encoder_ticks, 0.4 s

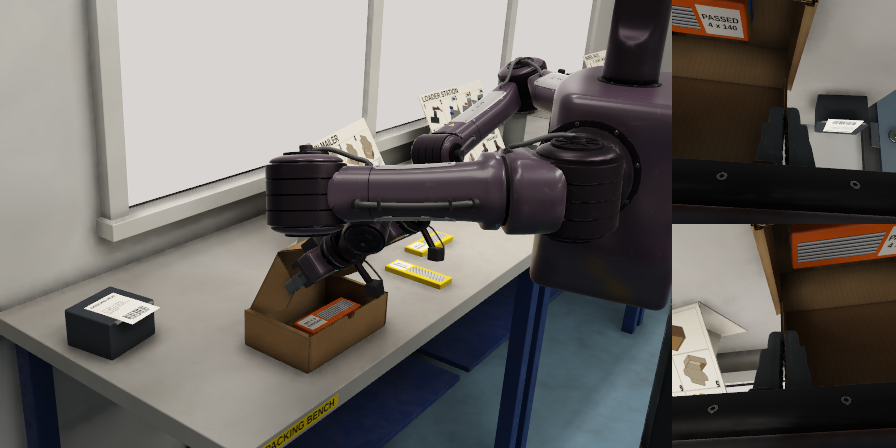R joints 90 50 -113 124 -63 -57 170, 498 -204 157, 69 -15 -71, 23 97 2, 2. L joints 86 25 -106 107 -51 -50 149, 542 8 156, 69 -14 -71, 18 98 -2, 2. Torso joints 840. Base. Camera -32 1074 737, 40 -85 -36, -90 -44 4
3074,2619,768,3455,1334,1404,3982,2,3027,2336,840,3264,1464,1484,3747,2,840,0,0,2048

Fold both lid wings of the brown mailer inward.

3035,2622,646,3461,1624,1245,3797,3,3032,2330,689,3288,1705,1380,3662,3,839,0,0,2048
